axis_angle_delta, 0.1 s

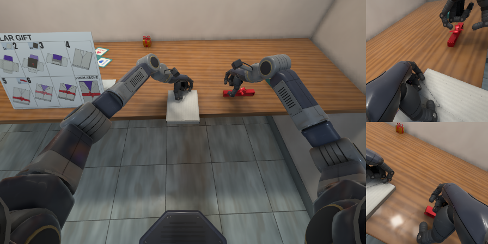R 639 -194 70, -2 31 -95, 100 8 0, 31, tips 16 15 108, 16 78 108, 6 44 74, -10 40 66, -21 39 59. L 657 -17 16, -24 -29 -93, -77 64 0, 31, tips 16 -15 107, 16 -78 108, 6 -44 74, -10 -41 66, -21 -39 60. Base. Head 0 54. Camera 106 0 559, 59 0 -81, 0 -100 0

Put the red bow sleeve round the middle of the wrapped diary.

right position: 2.6 -5.5 0.3; rotation: -0.97 -0.10 0.22 4.6; gripper: 3.1; thumb: 0.0 0.0 0.0; index: 0.0 0.0 0.0; middle: 0.0 0.0 0.0; ring: 0.0 0.0 0.0; little: 0.0 0.0 0.0
left position: -0.1 -0.1 -0.6; rotation: -0.06 0.99 0.11 0.1; gripper: 3.2; thumb: 0.0 0.0 0.1; index: 0.0 -0.2 0.1; middle: 0.0 0.0 -0.1; ring: 0.0 0.0 0.0; little: 0.0 0.0 0.0
base: 0.0 0.0 0.0
